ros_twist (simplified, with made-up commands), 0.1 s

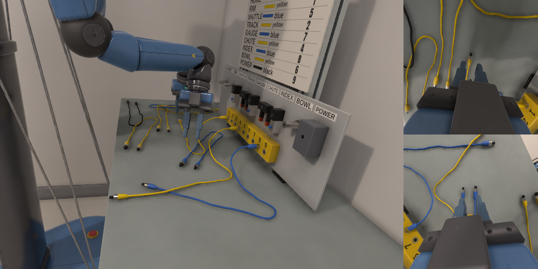R 414 -144 89, -14 -40 -91, -94 35 -1, 26. L 449 186 60, 1 18 -98, 100 -3 0, 24. Base. Camera 241 -778 362, 28 88 -38, 96 -26 12

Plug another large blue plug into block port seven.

right_twist: {linear: {x: -0.033, y: -0.019, z: -0.033}, angular: {x: 0.02, y: 0.03, z: -0.49}}
right_gripper: {position: 0.026}
left_twist: {linear: {x: 0.000, y: 0.000, z: 0.000}, angular: {x: 0.00, y: 0.00, z: 0.00}}
left_gripper: {position: 0.024}
cmd_vel: {linear: {x: 0.000, y: 0.000}, angular: {z: 0.00}}
